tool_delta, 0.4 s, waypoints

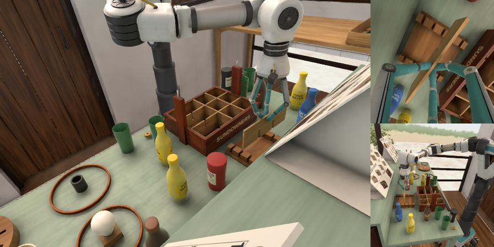R 213 418 558, 1 100 -1, -66 1 75, 0, tips 0 -8 198, 2 5 198, -5 4 198. Base. Camera 566, -6 60 80, 100 9 0

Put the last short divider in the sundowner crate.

R521571483499500556551t500531485i465476477m535478478 B500500500
